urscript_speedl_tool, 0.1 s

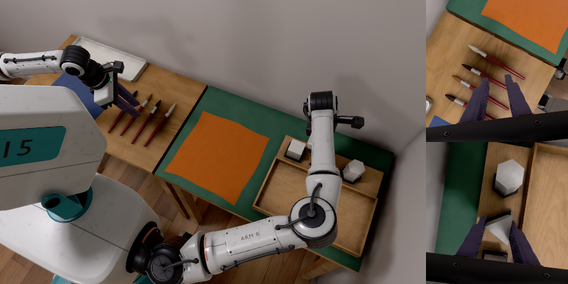R 274 912 411, 23 97 -11, -45 1 -89, 43. L -320 833 569, 31 95 5, 16 0 -99, 32. Base. Camera 959, -7 88 46, 100 8 0

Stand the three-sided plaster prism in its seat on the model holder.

speedl(in_tool([0.000, 0.000, 0.000, 0.00, 0.00, 0.00]), a=5) # right
rq_move(140) # right
speedl(in_tool([0.000, 0.000, 0.000, 0.00, 0.00, 0.00]), a=5) # left
rq_move(191) # left
set_base([0.000, 0.000, 0.00])
